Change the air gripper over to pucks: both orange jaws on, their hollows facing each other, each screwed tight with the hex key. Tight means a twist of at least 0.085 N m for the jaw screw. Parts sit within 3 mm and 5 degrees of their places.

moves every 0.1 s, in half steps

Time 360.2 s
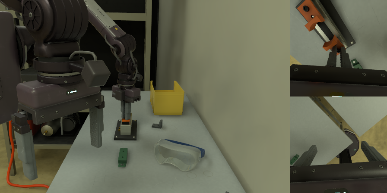C517 R471556336500600501439500421110e398464314 L483598480499600500578501437008e430474487

L498498500500528500500
L498498500500530500500
L498498500498530500500
L498498500498530500500
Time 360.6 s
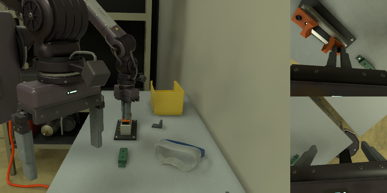C517 R471556336500600501439500421110e398464315 L483598480498600499561500421009e432473485

L498498500500530500500
L496498500500530498500
L496498500500530498500
L496498500500530500500
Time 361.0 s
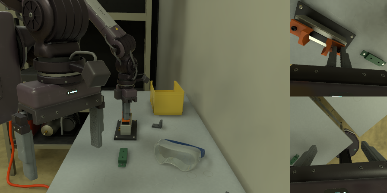C517 R472556336500600501439500421110e398464315 L483598480499600499541500409009e433471484

L496498500500530500500
L496498500500528500500
L496498500500528500500
L496498500500530500500
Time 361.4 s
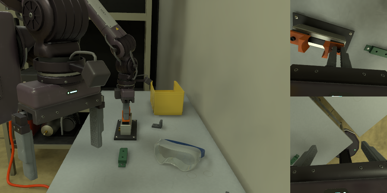C517 R472556336500600501439500421110e398464314 L483598480499600499519500402008e434470483

L496498500500530500500
L498498500500530500500
L498498498500530500500
L498498500500530500500
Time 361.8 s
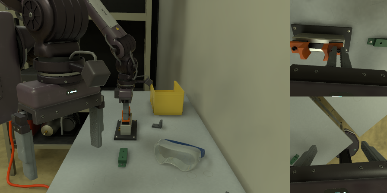C517 R471556336500600501439500421110e398464314 L483598479498600500496500400009e435469481

L498498500500522500500
L498498500500510498500
hold
L498498500500500500500
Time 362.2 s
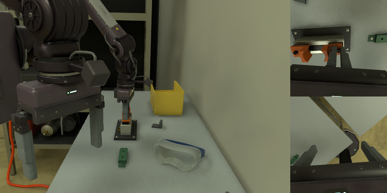C517 R471556336500600501439500421110e398464315 L483598479499600500488500401009e436468481

hold
L498498500500516500500
L498498500500542500500
L496498500498562500500
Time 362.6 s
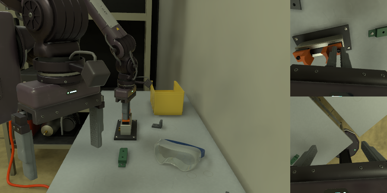C517 R471556336500600501439500421110e398464315 L483598479498600500473499404009e437468480

L496498500498568498500
L496498500500566498500
L496498500500566500500
L496498500500568500500
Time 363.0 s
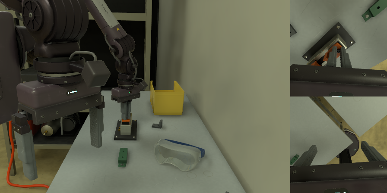C517 R472556336500600501439500421110e398464315 L483598479499600500429499430009e439465476

L496498500500568500500
L498498498498568500500
L498498498498568500500
L498498500500566500500
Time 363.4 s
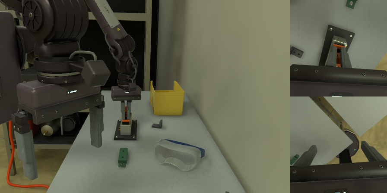C517 R471556336500600501439500421110e398464315 L483598479499600499402499481009e443463473

L496498500500566500500
L496498500500552500500
L498498500500524500500
hold
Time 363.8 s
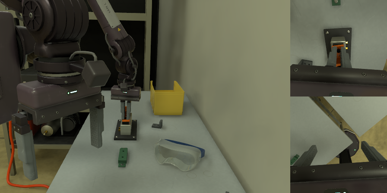C517 R472556336500600501439500421110e398464315 L483598479498600500401498511009e445462470

hold
hold
L498498500500500500507
hold
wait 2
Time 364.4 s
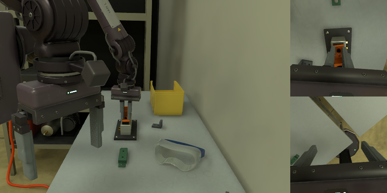C517 R472556336500600501439500421110e398464315 L483598479498600500401498511016e445462470

hold
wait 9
L496498500500486500500
L496498500500462500500
L496498500502446500500
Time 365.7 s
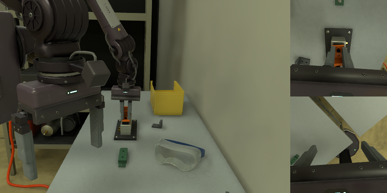C517 R472556336500600501439500421110e398464314 L483598479498600499400498498016e444462471

L498498500502440500500
L498500498500440500500
L498500498500440500500
L496498500502440500500
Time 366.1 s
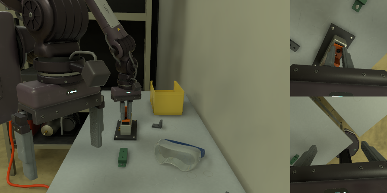C517 R471556336500600501439500421110e398464314 L483598479498600499412498453016e442464474

L498498500502440500500
L498498500500440500500
L498498500500440500500
L496498500502440500500
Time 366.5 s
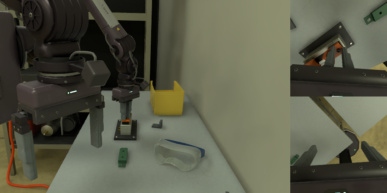C517 R472556336500600501439500421110e398464314 L483598479498600499438498422016e439466477

L496498500502440500500
L498498500500440500500
L498498500500440500500
L498498500502442500500
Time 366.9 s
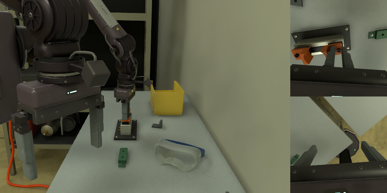C517 R471556336500600501439500421110e398464314 L483598479498600499480499402016e437468480

L498500500502442500500
L498500498500440500500
L498498498500440500500
L498498498502440500500
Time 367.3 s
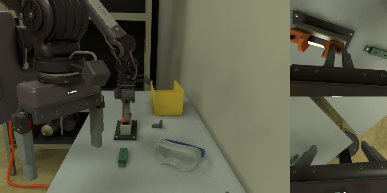C517 R472556336500600501439500421110e398464314 L483598479499600499531499405016e434470482

L496498500502440500500
L498498500500440500500
L496498500500440500500
L496498500502440500500
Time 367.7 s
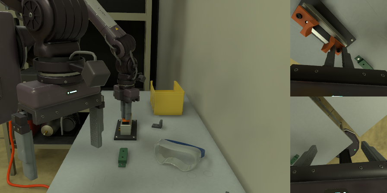C517 R472556336500600501439500421110e398464314 L483598480499600499570500429016e432472485

L496498500502440500500
L498498498500440500500
L498498498500440500500
L498498500500442500500
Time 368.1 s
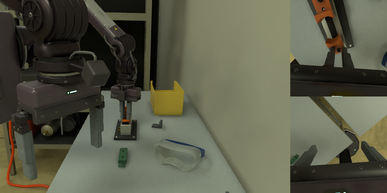C517 R471556336500600501439500421110e398464314 L483598480499600499593501463016e430474487

L498500500500454500500
L498500500502478500500
L498498500
hold
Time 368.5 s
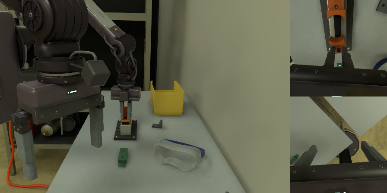C517 R471556336500600501439500421110e398464314 L483598480499600500599501489016e429475488

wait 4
L498498498500500500497
hold
hold
L498498500500500500497
